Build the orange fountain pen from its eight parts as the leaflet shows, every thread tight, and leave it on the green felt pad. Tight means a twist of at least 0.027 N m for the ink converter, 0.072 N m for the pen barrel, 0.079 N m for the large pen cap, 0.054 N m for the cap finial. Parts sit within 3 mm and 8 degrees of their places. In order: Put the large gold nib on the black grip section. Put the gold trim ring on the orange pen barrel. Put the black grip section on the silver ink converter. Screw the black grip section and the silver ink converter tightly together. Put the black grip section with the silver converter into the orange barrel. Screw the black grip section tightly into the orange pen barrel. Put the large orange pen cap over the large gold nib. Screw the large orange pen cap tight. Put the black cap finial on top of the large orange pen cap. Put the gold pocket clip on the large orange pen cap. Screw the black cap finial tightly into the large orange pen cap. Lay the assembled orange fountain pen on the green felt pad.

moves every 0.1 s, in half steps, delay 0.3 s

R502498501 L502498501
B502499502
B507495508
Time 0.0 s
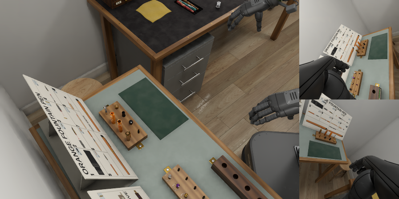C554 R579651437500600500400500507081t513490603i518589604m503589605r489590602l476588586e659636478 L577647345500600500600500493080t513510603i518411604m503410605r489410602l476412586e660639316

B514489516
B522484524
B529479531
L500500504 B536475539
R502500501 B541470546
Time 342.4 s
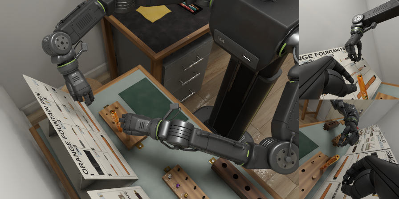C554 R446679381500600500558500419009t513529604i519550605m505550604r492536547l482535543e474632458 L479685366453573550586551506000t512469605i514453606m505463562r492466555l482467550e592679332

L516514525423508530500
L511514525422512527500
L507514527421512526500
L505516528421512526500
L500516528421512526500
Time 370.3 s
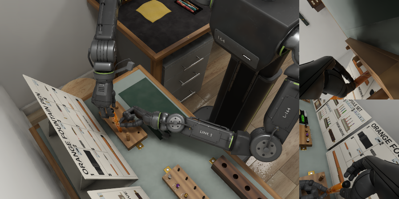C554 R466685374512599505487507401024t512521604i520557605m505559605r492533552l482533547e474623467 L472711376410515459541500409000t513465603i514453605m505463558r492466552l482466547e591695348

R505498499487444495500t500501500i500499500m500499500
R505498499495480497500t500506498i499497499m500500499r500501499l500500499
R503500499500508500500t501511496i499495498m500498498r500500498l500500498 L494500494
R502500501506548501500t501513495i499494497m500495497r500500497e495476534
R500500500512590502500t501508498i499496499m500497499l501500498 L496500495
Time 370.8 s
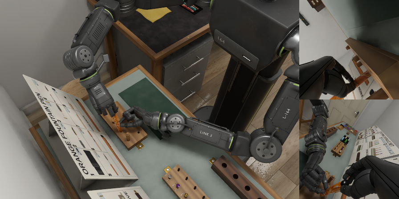C554 R466684374512599503555496417012t513527605i520551606m505551605r492533556l482533550e474637459 L472711376410515459541500409000t513465603i514453605m505463558r492466552l482466547e591695348

R500498500514622503500t501507498r500500498l501500498
R502500501514636503500t501509497i499496499r500500498e504404537
R503498499514640503500t501510496i499495498m500496498r500500498l500500498
R505498499514642503500t501512496r500500498l500500498
R504498498514642503500i499495498r500500498
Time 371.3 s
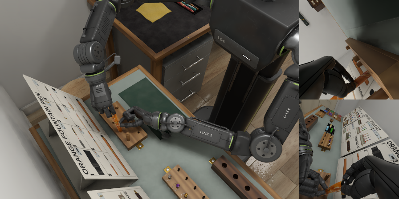C554 R465685374511599505513503401010t513528604i520550605m505551605r492533552l483533547e473632465 L472711376410514459541500409000t513465603i514453605m505463558r492466552l482466547e591695348

R501498498513636505500t501508498i499496499m500497499 L494500494
R499498497509602505500t501502500i500499500m500499500r500500501l500500501
R498498499504554505500t501499500i500501500m500499500 L496500495
R500500500497482501500t501498500i500501500m500501500
R500500500491420500500t501498500i500502500m500502500
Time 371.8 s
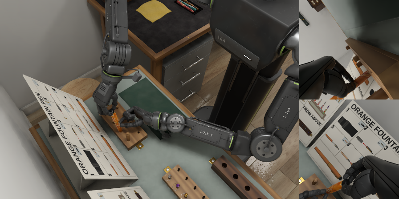C554 R466685374513599504429512430009t512529604i520551605m506552604r492533550l483533545e477613461 L472711376410514459541500409000t513465603i514453605m505463558r492466552l482466547e591694349

R499500502486380497500t500497500i500502500m500503500
R499498502481364496500t500495500i500506500m500506500r500500501l500500501 L493500496
R497498501480358495500t500495500m500506500r500500502
R497498498477354496500t500496500m500503500r499501503l500500502
R497498498478352494500l500500502 L497500494
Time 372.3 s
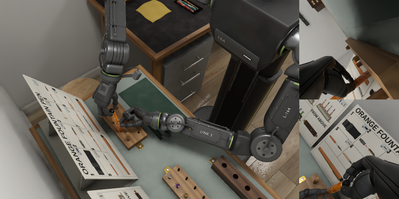C554 R466685374513599505450511414016t513525604i520553605m506555605r492533551l482533546e476615463 L472711376410515459541500409000t513465603i514453605m505463558r492466552l482466547e591694349

R498498499476356493500r500500502l500500502e504582436
R503498499482392492500t500499500
Rr500500501l500500501
R504498500493472496500l500500501
hold
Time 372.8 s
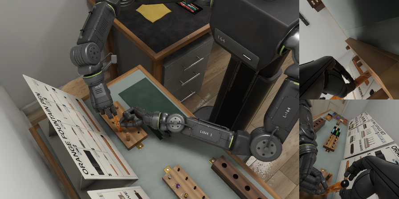C554 R465685374510599505541500409025t512521604i520558605m506559605r492534554l482533549e473634463 L472711376410515459541500409000t513465603i514453605m505463558r492466552l482466547e591694349

Ri500501500
hold
hold
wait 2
R499500497
hold
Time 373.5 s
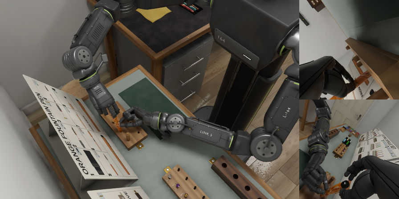C554 R466684374512599502558495419026t512520604i520559605m506559605r492534555l482533550e474637458 L472711376410514459541500409000t513465603i514453605m505463558r492466552l482466547e591694349

R499502497
hold
R500500500
hold
hold
R500500500500502500500t500504500i500495500m500495500
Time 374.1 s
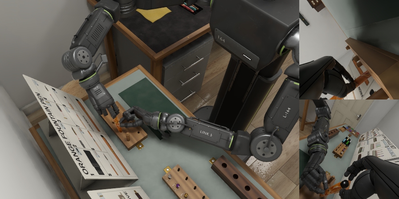C554 R465685374512599502558495419026t512520604i520559605m506559605r492534555l482533550e474637457 L472711376410514459541500409000t513465603i514453605m505463558r492466552l482466547e591694349

Rt500510500i500490500m500490500
R500500500500504500500t501504500i499498500m500499500
R503500499502504501500t500499500i499499500m500499500
R503500499502506501500t500498500i500496500m500497500
R503500499502512501500t500504499i500495499m500496499
R500500500506546501500t501511497i499494498m499495498r500500498l500500498
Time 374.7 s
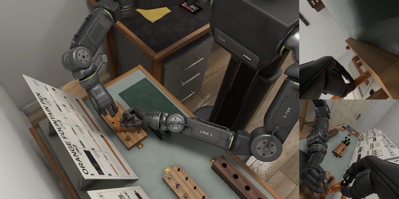C554 R465685374512599502557495418015t513526604i520553605m506553605r492534555l482533550e474637458 L472711376410514459541500409000t513465603i514453605m505463558r492466552l482466547e591694349

R500500500511586501500t500501500i500498500m500499500r500500501l501500500e493458553
R500498500514618503500t500501500i500498500r500500501
R502498501516634504500t501506499i499495499m500497500r500500499l500500499
R504498500514640503500t502512496i498493497m499495498l500500498
R505498499514642503500
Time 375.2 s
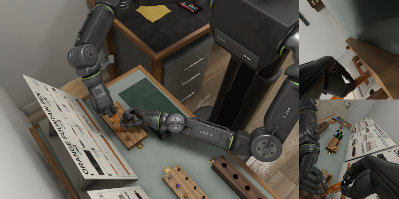C554 R465685374511599504532500405011t512526604i520550605m505550604r492534555l482533549e473635462 L472711376410514459541500409000t513465603i514453605m505463558r492466552l482466547e591694349

R504498498514644503500t502512496i499492497m500495498r500500498l501500498e523418456
R501496498513638505500t502509498i499494499m500496499 L494500494
R498496499510606506500t501502500i500498500m500499500r500500499l500501500 L494500494
R498496499504560505500t500499500i499500500m500500499r500500501l500500501
R498498499496488502500t501498500i500501499m500501499 L496500495
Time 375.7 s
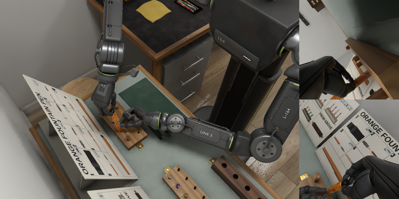C554 R466685374513599505444512418009t511528603i520550605m505549605r492534553l483533547e476616464 L472711376410514459541500409000t513465603i514453605m505463558r492466552l482466547e591695348

R501498498491426500500t501498500i500502500m500502500
R500500500486384497500t501498500i500503500m500503500
R499500502483366497500t500495500i500507500m500507500r500500501
R497498501480358495500t500496500m500508500l500500501
R496498500477354496500t501502501i500497500m500499501r500500502l500500502
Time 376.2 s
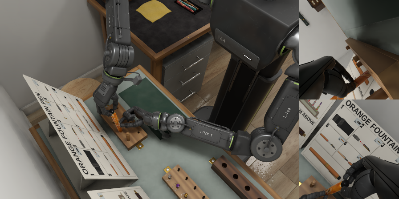C554 R466685374513599504434511426013t512525604i520551605m505551605r492534553l482533548e477614460 L472711376410514459541500409000t513465603i514453605m505463558r492466552l482466547e591694349

R497498501478350494500t501505501i500495500m500497501
R498500499476354493500t501506500e505584434
R503498499481390494500t500506500i500496500m500495500
Rt500504499i500498499m500498499
R504500500493476496500t501508497i499496498m500497498r500500498l500500499
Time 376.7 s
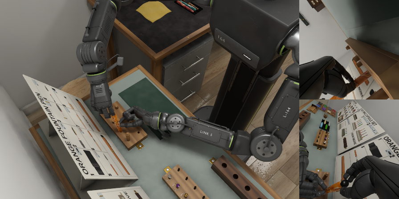C554 R465685374511599506522503403015t512525605i520552605m505554605r492534555l482533550e473631465 L472711376410515459541500409000t513465603i514453605m505463558r492466552l482466547e591694349

R502500501499500497500t501513495i499494497m500496497l500500498
R500500500506540501500r500500497
R500500500512582502500i499493498l501500498e493464553
R503498499516618504500r500500498l501501498
R503498499514636503500m500497499r500500498e502408545
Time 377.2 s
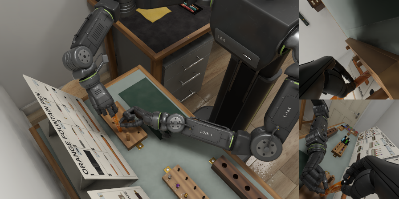C554 R465685374512599502555495416009t513529604i520551605m505550604r492534554l482533548e474637458 L472711376410514459541500409000t513465603i514453605m505463558r492466552l482466547e591694349

R503498499514640503500r500500498l500500498 L494500494
R504498498512642502500
R503498499514642503500t503511496r500500498l500500498
R501498498513640505500t503509498i499495499e526438439
R499498497510610506500t501503500i499498500m500499500r500501500l500501500
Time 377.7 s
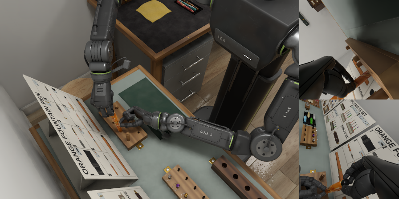C554 R465685374512599505480507402009t512529604i520550605m505550604r492534551l483533546e473625467 L472711376410514459541500409000t513465603i514453605m505463558r492466552l482466547e591694349

R499498497506566506500t500499500i500500499m500500499r500500501l500500501
R499498497499494502500t500499500i500501500m500501500 L496500495
R498500499492430498500t501498500i500502500m500502500
R499500502486386497500i500503500m500503500
R496500502481366496500t501495500i500505500m500506501r500500501l500500501 L493500496
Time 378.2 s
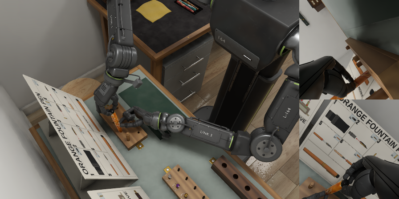C554 R466685374513599503420512442011t511527604i520551605m505551604r492534550l482534545e477613458 L472711376410514459541500409000t513465603i514453605m505463558r492466552l482466547e591695348

R497498501479360497500t501494500i500505500m500506501r500500502l500499502
R496498500479356497500t501502500i500500501m500501501r500500505l500499505
R497498498477352496500t501505500i500496500m500497501e494594469 L497500494
R498500499476352493500
R503498499479386493500t500505500i499494500m500495500
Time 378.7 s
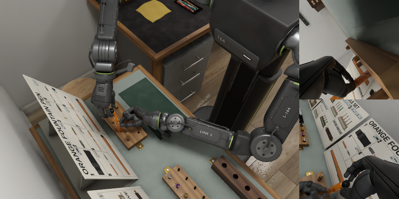C554 R466685374512599505481507402022t512522604i520557605m505557605r492533552l482533547e474623466 L472711376410515459541500409000t513465603i514453605m505463558r492466552l482466547e591694348

R505498499m500495500
R504498500493472496500t500503499i499499499m500499499l500501499
R503500499499496497500t501508497i499497498m500498498r500500498l500501498
R500500500506536501500t501513495i499495497m500497497l501500498
R500500500512580502500m500496498r500500497l501500498e492464551
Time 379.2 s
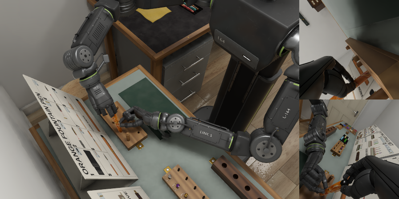C554 R465685374512599502555496416011t513527605i520552606m505551605r492534556l482532550e474637459 L472711376410515459541500409000t513465603i514453605m505463558r492466552l482466547e591695348

R503498499516616504500m500496499l501500498
R503498499514634503500i499494498r500500498e501410547
R504498498514640503500r500500498l500500498
R504498498512642502500r500500498l500500498 L494502494
R503498499514642503500
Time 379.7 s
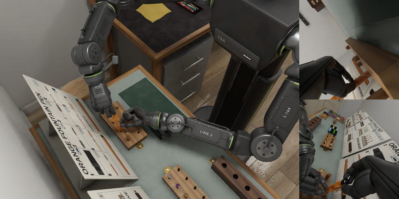C554 R465685374511599505518503402009t513530604i520552605m505550604r492534553l483533547e473633464 L472711376410514459541500409000t513465603i514453605m505463558r492466552l482466547e591694349

R501498498513640505500t501509497i499495499m500498499r500500498l500500499
R498498499510612506500t501504499i500498500m500499500r500500499e528446435 L496500495
R498498499506572506500t501499500i500501500m500500499r500500501l500500501
R498498499499502502500t501499500m500501500
R500498500494436499500t501499500i500502500m500502500 L494500494
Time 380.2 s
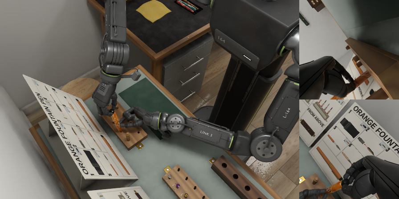C554 R466685374514599504432512427009t512530604i520552605m505550604r492533550l482533545e476615462 L472711376410514459541500409000t513465603i514453605m505463558r492466552l482466547e591695348

R500500500488390498500t501499500i500503500m500503500
R499500502483368497500t500495500i500505500m500505500
R497500501481360496500t500494500m500506500r500500502l500500501 L496500495
R496498500479356497500m500505501r500500503l500500503 L496500495
R497498498478352494500e491604476
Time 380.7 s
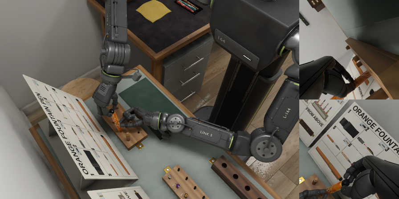C554 R466685374513599504445511417015t512527604i520554605m505553604r492533551l482533546e476614462 L472711376410515459541500409000t513465603i514453605m505463558r492466552l482466547e591695348

R498498499476350493500i500501501
R501498498479380493500t500499501r499500502l500500501
R504498498483424493500l500500501
R505498499491464495500
R504500500
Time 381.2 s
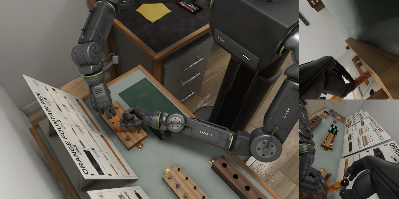C554 R465685374510599505537501407025t512521604i520558605m505559605r492533554l482533549e473632464 L472711376410515459541500409000t513465603i514453605m505463558r492466552l482466547e591695348

hold
hold
Rt501503500i500498500
R502498501500502500500t501507500i500494500m500494501
R502498501500504500500i500494500m500490501
Rt500506500i500493500m500495500
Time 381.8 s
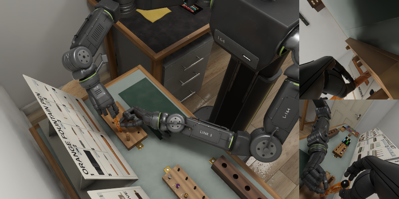C554 R465685374512599502558495418026t512520605i520559606m505559605r491533556l482533550e474638458 L472711376410515459541500409000t513465603i514453605m505463558r492466552l482466547e591695348

R500498500500504500500m500497499
R500500500503512499500t500506498i499497499m500499498r500501499
R500500500506546501500t501510496i499497498m500496498r500500498l500500498e495476534
R500500500512586502500t501513495i499495498m500495498r500500497
R502498501516618504500l501500498
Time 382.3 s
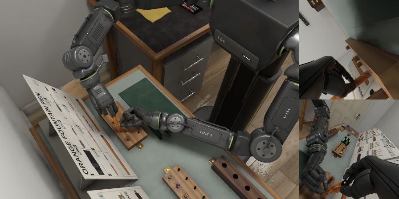C554 R466685374512599502556495417012t513527605i520551606m505552605r491533556l482533550e474637458 L472711376410514459541500409000t513465603i514453605m505463558r492466552l482466547e591695348

R502498501516636504500i499493498m500494498r500500498l501501498e505402540
R503498499514640503500r500500498
R503498499512642502500r500500498l500500498 L495500493
R503498499514642503500t501512496r500500498l500500498e525420457
R501498498513638505500t501509497i499496498m500496498
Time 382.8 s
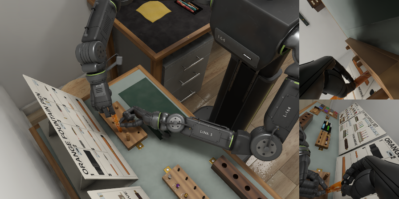C554 R465685374511599505506504400009t513529604i520550605m505551605r491533553l482533547e473628466 L472711376410514459541500409000t513465603i514453605m505463558r492466552l482466547e591694349

R499498497510606506500t501503499i500499499m500499499r500501500l500500501 L494500494
R499496497504560505500t500499500i500501500m500500499r500500501 L496500495
R500498500497488501500t500498500m500501500
R500498500492426498500t501498500i500502500m500502500e485526542
R501500503486384497500t501498500i500502500m500503500
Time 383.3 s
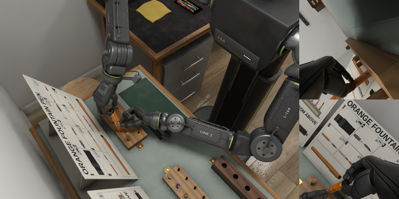C554 R466685374513599503426512434010t512529604i520551605m506551605r492533550l482534545e477613460 L472711376410514459541500409000t513465603i514453605m505463558r492466552l482466547e591695348

R499498502481366496500t500495500i500506500m500506500r500500501 L494500494
R497498501479358497500t500495500i500506500m500506500r500500502l500500501
R497498498477354496500t500502500i500498500m500500501r500501504l500499504 L496500495
R497498498478352494500t500505500m500497500
R498498499476354493500i500496500m500491500e503584435
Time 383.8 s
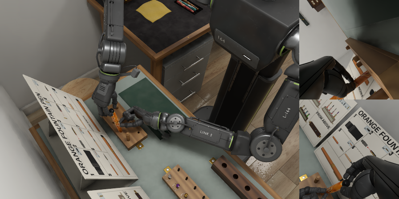C554 R466685374513599505456510411017t513525604i520554605m506555604r492533551l482534547e475618465 L472711376410515459541500409000t513465603i514453605m505463558r492466552l482466547e591695348

R503498499481390494500t500504500i499495500m500495500r500500501
Rt500503500m500496500
R505498499493474496500i499499500m499500500l501500499
R503500499499500497500t500507498i499498499m499498499r500500498l501500498 L494500494
R502500501504540500500t501512496i499496498m499496498 L496500495
